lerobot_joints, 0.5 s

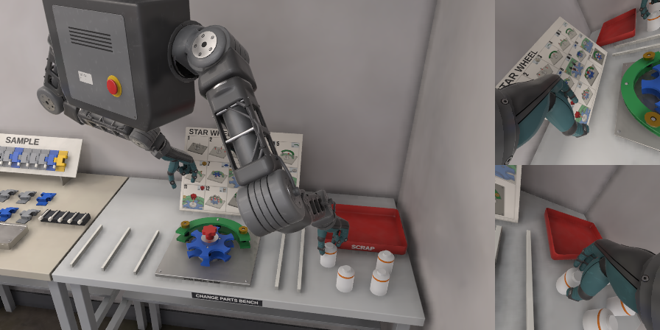R joints -39 43 -2 106 5 -31 47, 312 -419 53, 0 0 -100, 98 -20 0, 47, tips 15 15 125, 24 78 126, 6 78 125, -10 40 66. L joints 5 48 -79 131 -22 -68 70, 219 80 141, 0 0 -100, -94 35 0, 34, tips 15 -13 125, 15 -81 126, 6 -44 74, -10 -40 66. Torso joints 638. Base. Camera -622 -822 860, 70 53 -48, 60 -80 0
{"right_j1.pos": -39.3, "right_j2.pos": 43.2, "right_j3.pos": -2.2, "right_j4.pos": 106.1, "right_j5.pos": 4.8, "right_j6.pos": -31.0, "right_j7.pos": 47.3, "right_grip.pos": 49, "right_thumb_x.pos": 15.2, "right_thumb_y.pos": 15.5, "right_thumb_z.pos": 124.6, "right_index_x.pos": 23.6, "right_index_y.pos": 78.0, "right_index_z.pos": 125.6, "right_middle_x.pos": 6.2, "right_middle_y.pos": 77.8, "right_middle_z.pos": 125.3, "right_ring_x.pos": -10.1, "right_ring_y.pos": 40.4, "right_ring_z.pos": 66.2, "left_j1.pos": 5.0, "left_j2.pos": 48.5, "left_j3.pos": -79.3, "left_j4.pos": 131.0, "left_j5.pos": -21.7, "left_j6.pos": -68.0, "left_j7.pos": 69.8, "left_grip.pos": 35, "left_thumb_x.pos": 15.1, "left_thumb_y.pos": -13.2, "left_thumb_z.pos": 124.5, "left_index_x.pos": 14.9, "left_index_y.pos": -80.6, "left_index_z.pos": 125.6, "left_middle_x.pos": 6.2, "left_middle_y.pos": -43.8, "left_middle_z.pos": 74.3, "left_ring_x.pos": -9.9, "left_ring_y.pos": -39.9, "left_ring_z.pos": 66.0, "t1.pos": 638.3, "forward.pos": 0.0, "left.pos": 0.0, "turn_left.pos": 0.0}

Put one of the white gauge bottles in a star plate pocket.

{"right_j1.pos": -39.1, "right_j2.pos": 43.0, "right_j3.pos": -2.4, "right_j4.pos": 105.7, "right_j5.pos": 4.6, "right_j6.pos": -30.8, "right_j7.pos": 47.2, "right_grip.pos": 26, "right_thumb_x.pos": 15.2, "right_thumb_y.pos": 18.6, "right_thumb_z.pos": 124.6, "right_index_x.pos": 23.7, "right_index_y.pos": 71.5, "right_index_z.pos": 125.8, "right_middle_x.pos": 6.1, "right_middle_y.pos": 72.4, "right_middle_z.pos": 125.4, "right_ring_x.pos": -10.1, "right_ring_y.pos": 40.4, "right_ring_z.pos": 66.3, "left_j1.pos": 5.0, "left_j2.pos": 48.5, "left_j3.pos": -79.3, "left_j4.pos": 131.0, "left_j5.pos": -21.7, "left_j6.pos": -68.0, "left_j7.pos": 69.8, "left_grip.pos": 35, "left_thumb_x.pos": 15.1, "left_thumb_y.pos": -13.4, "left_thumb_z.pos": 124.5, "left_index_x.pos": 15.3, "left_index_y.pos": -80.6, "left_index_z.pos": 125.6, "left_middle_x.pos": 6.3, "left_middle_y.pos": -43.8, "left_middle_z.pos": 74.4, "left_ring_x.pos": -9.9, "left_ring_y.pos": -39.9, "left_ring_z.pos": 66.1, "t1.pos": 638.3, "forward.pos": 0.0, "left.pos": 0.0, "turn_left.pos": 0.0}
